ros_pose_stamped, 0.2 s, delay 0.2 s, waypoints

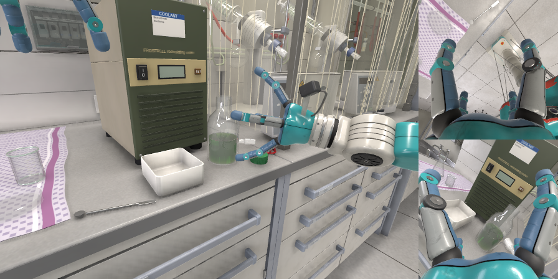R 464 -338 154, 85 51 10, 52 -83 -22, 126, tips 0 -89 113, 89 0 113, 0 89 113, -89 0 113. L 418 -12 274, 0 0 -100, 0 -100 0, 126, tips 0 73 123, 73 0 123, 0 -73 123, -73 0 123. Camera 154 -51 247, 79 -51 -33, -54 -84 0
right_pose: {position: {x: 0.4645, y: -0.3379, z: 0.1536}, orientation: {x: -0.662, y: -0.106, z: -0.690, w: 0.275}}
right_gripper: {position: 0.1261}
right_thumb: {thumb_x: 0.0000, thumb_y: -0.0888, thumb_z: 0.1126}
right_index: {index_x: 0.0886, index_y: 0.0000, index_z: 0.1131}
right_middle: {middle_x: 0.0000, middle_y: 0.0887, middle_z: 0.1131}
right_ring: {ring_x: -0.0887, ring_y: 0.0000, ring_z: 0.1131}
left_pose: {position: {x: 0.4185, y: -0.0120, z: 0.2736}, orientation: {x: -1.000, y: 0.000, z: 0.001, w: 0.000}}
left_gripper: {position: 0.1261}
left_thumb: {thumb_x: 0.0000, thumb_y: 0.0727, thumb_z: 0.1231}
left_index: {index_x: 0.0728, index_y: 0.0000, index_z: 0.1231}
left_middle: {middle_x: 0.0000, middle_y: -0.0728, middle_z: 0.1231}
left_ring: {ring_x: -0.0728, ring_y: 0.0000, ring_z: 0.1231}

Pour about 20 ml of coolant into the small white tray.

right_pose: {position: {x: 0.4685, y: -0.3492, z: 0.1443}, orientation: {x: -0.668, y: 0.031, z: -0.690, w: 0.277}}
right_thumb: {thumb_x: 0.0000, thumb_y: -0.0886, thumb_z: 0.1130}
right_index: {index_x: 0.0890, index_y: 0.0000, index_z: 0.1129}
right_middle: {middle_x: 0.0000, middle_y: 0.0890, middle_z: 0.1129}
right_ring: {ring_x: -0.0890, ring_y: 0.0000, ring_z: 0.1129}
left_pose: {position: {x: 0.4189, y: -0.0121, z: 0.2732}, orientation: {x: -1.000, y: -0.001, z: 0.001, w: 0.000}}
